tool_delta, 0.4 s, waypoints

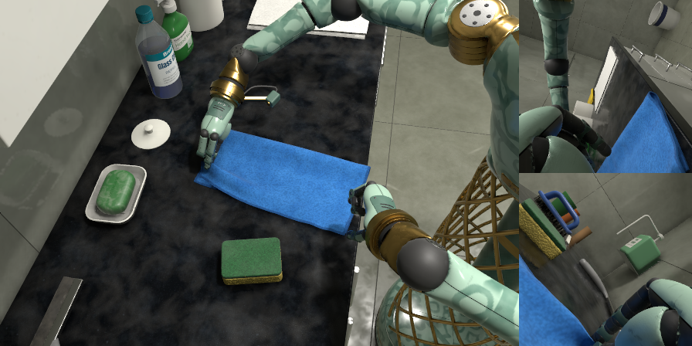R -146 693 537, -30 85 -42, -30 -50 -81, 0, tips 12 31 105, 14 44 106, 6 38 53. L 93 623 369, -40 87 28, -11 26 -96, 26, tips 13 -13 105, 13 -66 105, 6 -37 62. Camera 724, -6 81 59, 100 7 0

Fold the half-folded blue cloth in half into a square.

R501497505500500500501t501509497i501492497m500500501 L500500500500500500499t500501500i500500500m500499500
